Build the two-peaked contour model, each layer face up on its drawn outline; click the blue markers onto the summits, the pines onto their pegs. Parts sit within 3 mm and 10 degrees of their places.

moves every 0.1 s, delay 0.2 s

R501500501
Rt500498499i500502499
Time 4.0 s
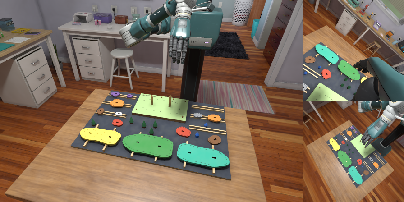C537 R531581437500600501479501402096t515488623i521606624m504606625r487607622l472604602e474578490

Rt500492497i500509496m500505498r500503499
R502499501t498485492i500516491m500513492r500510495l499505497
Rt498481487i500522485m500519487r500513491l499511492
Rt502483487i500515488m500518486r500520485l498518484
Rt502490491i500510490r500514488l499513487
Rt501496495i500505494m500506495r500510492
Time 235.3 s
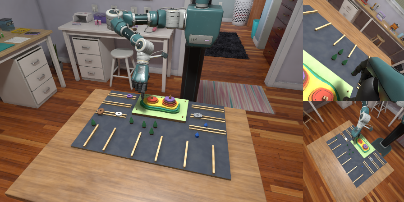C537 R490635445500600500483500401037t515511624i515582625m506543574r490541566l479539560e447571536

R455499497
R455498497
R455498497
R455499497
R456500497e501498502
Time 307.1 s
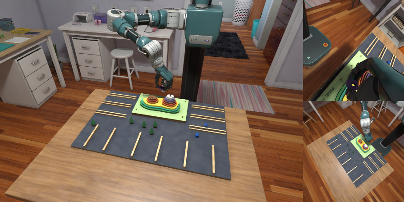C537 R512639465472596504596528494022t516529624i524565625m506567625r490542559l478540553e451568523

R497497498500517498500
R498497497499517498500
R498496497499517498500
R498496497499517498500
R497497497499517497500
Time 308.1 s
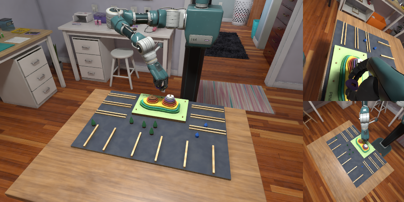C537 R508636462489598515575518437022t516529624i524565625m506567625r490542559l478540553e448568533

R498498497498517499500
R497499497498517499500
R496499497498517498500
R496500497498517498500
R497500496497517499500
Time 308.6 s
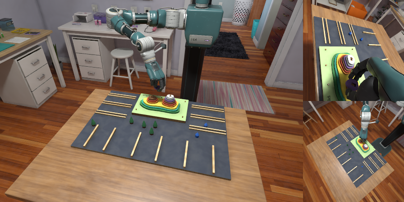C537 R506636460496599514553514416022t516529624i524565625m506567625r490542559l478540553e447569538

R497500496497517499500
R497500496497517499500
R496500497498517499500
R497500497498517499500e500499502
R496500496497518500500e500498500
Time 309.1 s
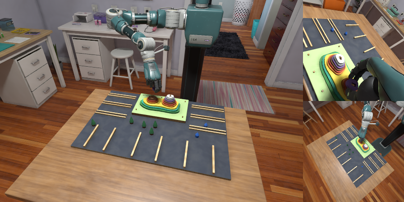C537 R504636458503600510526509404022t516529624i524565625m506567625r490542559l478540553e446570541

R497500495497517500500t501504500m500498500l501500501
R497501496497517500500
R497502496497516500500
R497503497498515500500
R498504498498514500500
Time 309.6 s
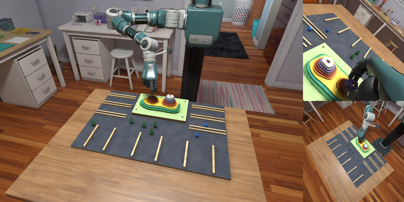C537 R502636455506600504499505400022t516529624i524565625m507567625r490542559l479540554e447570540

R498505498498512500500
R499505499498510500500
R500505500499507500500
R501505500499504501500
R501505500500502501500
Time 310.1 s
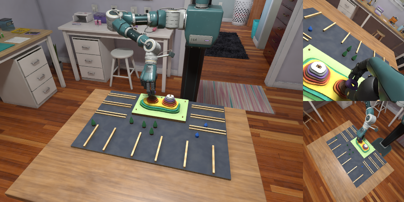C537 R500639454507600499474501403022t517529624i524565625m507567626r490542560l479540554e447572537

R501503501
R501501501
hold
hold
hold
R501501500
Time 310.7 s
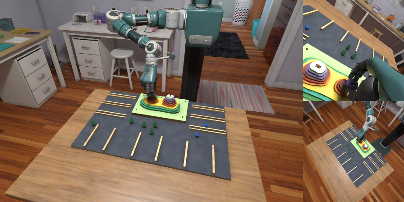C537 R500641454506600499472500404022t517529624i524565625m507567626r490542560l479540554e447573536

R501502500
R501503501
R501503501
R501504501
R501504500m500497499
R501504501t499505498
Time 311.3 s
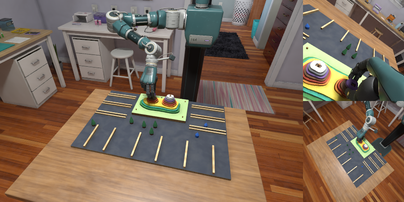C537 R500642454506600499472500404022t517529624i524565625m507567626r490542560l479540554e447573535

R501503501
R501503501
R501503501
R502503501
R502502500
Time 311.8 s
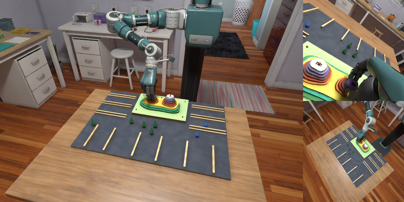C537 R500644454506600499472500404022t516530624i524565625m507567625r490542560l479540554e447574535

R501502500
R501499501t500506499i499497499
hold
Rr500500499l500500499
hold
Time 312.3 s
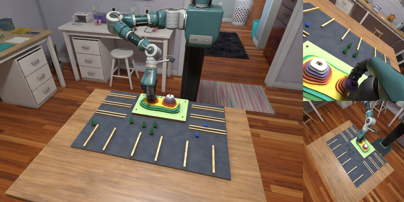C537 R500645454506600499472500404021t516530624i524565625m507567625r490542560l479540554e447574535

hold
hold
Rt500504500i500499500m500498500
Rt500501500m500499500
Rt500499500i500501500m500501500
Rt500499500i500501500m500502500
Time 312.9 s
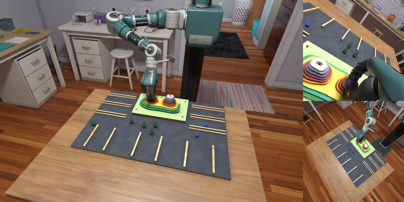C537 R500645454506600499472500404021t516530624i523565625m507567625r490542559l479540553e447574535

Rt500498500i500502500m500503500
Rt500497500i500503500m500503500
Rt500496500i500504500m500503500
Rt500496500r500500502l500499502
Rt500497500i500503500r500500503l501498503
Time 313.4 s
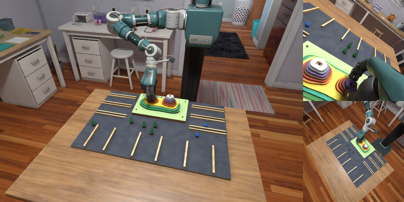C537 R500645454506600499472500404027t516527624i523567625m507570626r490542559l479540553e447574535

Rt499497500r500501504l500499505
Rr500500502
Rr500500502l500501503
hold
Rr500500502
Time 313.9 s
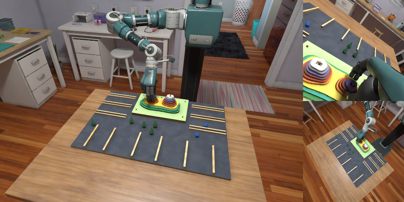C537 R500645454506600499472500404035t515522624i524572625m507572626r490542563l478539558e447574535

Rr500499501l500500501
R501497500
R501493500r500499501
R501488501
R501485501r500499501
R501483501
R501485500
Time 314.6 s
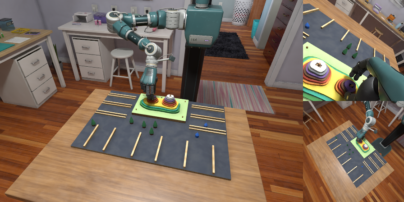C537 R500642454506600499472500404035t515522624i524572625m507572626r490541565l478539560e447574535

R501489501
R501493501
R501496500
hold
hold
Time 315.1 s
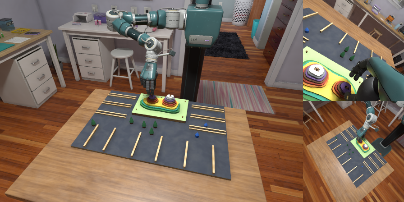C537 R500636454506600499472500404035t515522624i524572625m507572626r490540566l478539560e447572537

hold
R503499500
R505499498
R508500494
R511500490
R515500486
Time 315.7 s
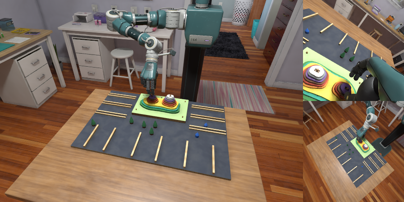C537 R501636453506600499472500404035t515522624i524572625m507572626r490540566l478539560e447572536

R518499483
R522499479500499501500e511494468
R525498475
R529499471500499501500
R532500468500499501500
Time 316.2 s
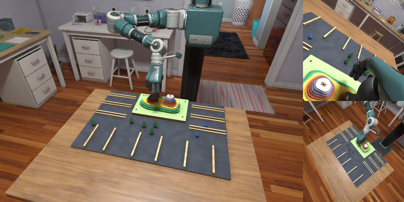C537 R508636445506600499472501404035t515522624i524572625m507572626r490540566l478539560e451571523

R533500466500498502500
R534500466500498502500e529497459
R534500467500498502500e531496462
R534499467500498502500
R533499467
